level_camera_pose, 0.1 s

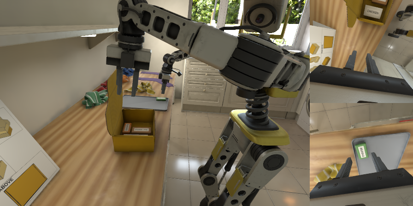R 64 413 1160, -14 99 0, -2 0 -100, 59. L -76 181 497, -11 99 0, 99 11 0, 30. Base. Camera 487, 1 40 92, 100 -2 0
R516603540486599500498500400059 L481545374489599500599511500030 B500500500

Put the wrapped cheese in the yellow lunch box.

R516604540487599501491500400063
